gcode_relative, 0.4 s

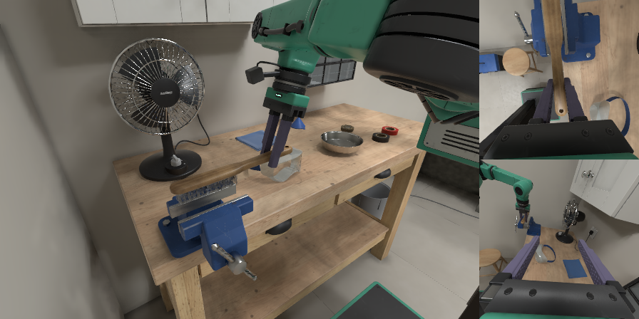R 428 -99 386, 21 96 -21, 97 -17 18, 80. L 281 380 175, 0 29 -96, 100 -1 0, 21. Camera -70 666 414, 75 -46 -47, -53 -85 -3

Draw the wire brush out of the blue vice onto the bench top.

T2 G91 G1 X0.1 Y-4.7 Z4.8 A0.0 B0.0 C0.0 S0.3
